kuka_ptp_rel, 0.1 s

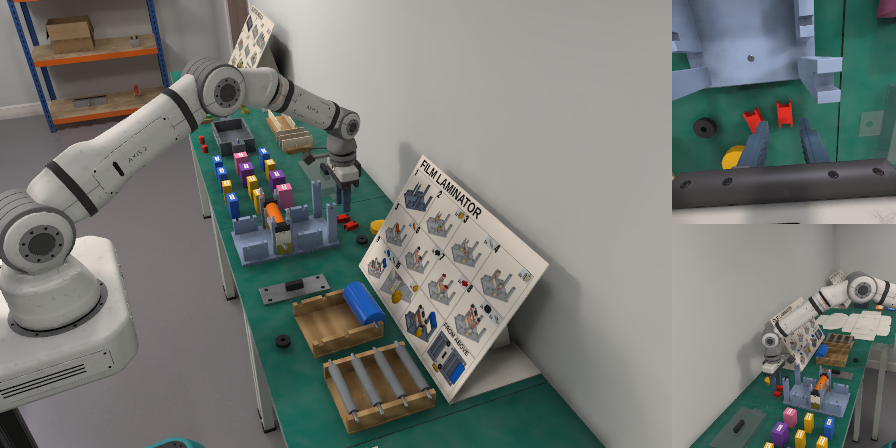R joints -18 64 60 0 57 24, 730 217 54, 0 0 -100, 11 99 0, 34. Torso joints 537. Base. Camera 205 -889 789, 35 76 -55, 90 -43 -3

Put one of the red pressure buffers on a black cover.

PTP_REL {A1 -0.08, A2 0.78, A3 -0.47, A4 0.00, A5 -0.31, A6 0.08}
